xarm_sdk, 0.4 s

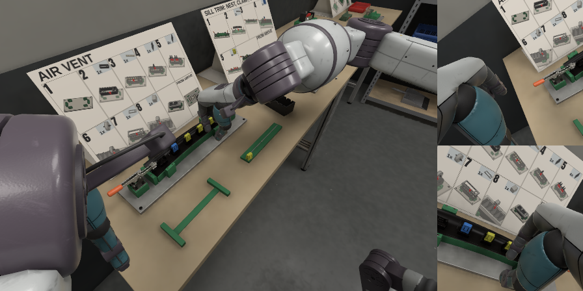R 699 200 92, 9 1 -100, 100 -1 9, 9, tips 21 37 153, 23 79 155, 9 54 88. L 580 531 184, 0 0 -100, -99 -17 0, 83, tips 21 14 152, 22 -126 154, 9 -54 93. Camera 352 483 493, 52 -46 -72, -66 -75 0
right.set_servo_cartesian([698.5, 199.6, 92.2, 174.7, -0.7, 89.6])
right.set_gripper_position(64)
right.move_thumb(20.9, 37.3, 152.9)
right.move_index(23.2, 78.8, 155.0)
right.move_middle(9.1, 54.4, 88.3)
left.set_servo_cartesian([580.5, 531.1, 183.8, -180.0, -0.1, -80.3])
left.set_gripper_position(595)
left.move_thumb(21.1, 13.6, 151.9)
left.move_index(21.6, -126.2, 153.9)
left.move_middle(8.5, -54.0, 92.8)

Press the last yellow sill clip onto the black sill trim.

right.set_servo_cartesian([633.5, 149.3, 73.2, 175.4, -0.3, 85.0])
right.set_gripper_position(68)
right.move_thumb(21.0, 37.0, 152.9)
right.move_index(23.1, 78.8, 155.0)
right.move_middle(8.4, 55.1, 91.6)
left.set_servo_cartesian([580.0, 531.4, 183.8, -180.0, 0.0, -80.3])
left.set_gripper_position(594)
left.move_thumb(21.2, 13.4, 152.2)
left.move_index(21.4, -128.9, 152.8)
left.move_middle(8.5, -54.0, 92.5)
